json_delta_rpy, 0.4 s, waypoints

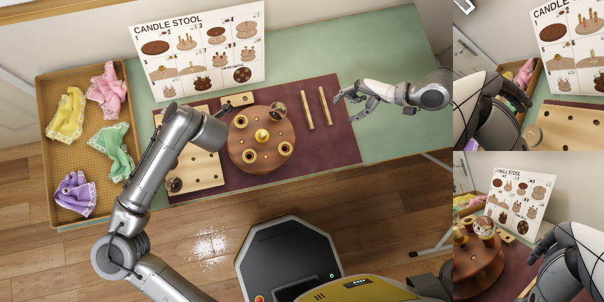R 589 -220 202, -20 54 -82, 94 34 -1, 35, tips 13 16 134, 17 86 136, 7 47 80, -11 43 71. L 683 259 220, 0 0 -100, -79 -62 0, 72, tips 11 -7 134, 25 -95 136, 7 -95 135, -11 -43 71. Base. Camera 423 217 1087, 17 -6 -98, -30 -95 0

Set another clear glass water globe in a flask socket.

{"right": {"position": {"x": 0.3, "y": -0.9, "z": 1.3}, "rotation": {"roll": -0.7, "pitch": -0.5, "yaw": 0.1}, "thumb": {"thumb_x": 0.0, "thumb_y": -0.3, "thumb_z": 0.0}, "index": {"index_x": 0.0, "index_y": 0.5, "index_z": 0.0}, "middle": {"middle_x": 0.0, "middle_y": 0.0, "middle_z": -0.4}, "ring": {"ring_x": 0.0, "ring_y": 0.1, "ring_z": -0.1}}, "left": {"position": {"x": 11.5, "y": 69.8, "z": -20.0}, "rotation": {"roll": 0.3, "pitch": 0.0, "yaw": 12.4}, "thumb": {"thumb_x": -0.3, "thumb_y": -0.1, "thumb_z": 0.0}, "index": {"index_x": 0.0, "index_y": -0.2, "index_z": 0.0}, "middle": {"middle_x": 0.0, "middle_y": -0.2, "middle_z": 0.0}, "ring": {"ring_x": 0.0, "ring_y": 0.3, "ring_z": 0.3}}, "base": {"forward": 0.4, "left": 0.3, "turn_left": 0.0}}
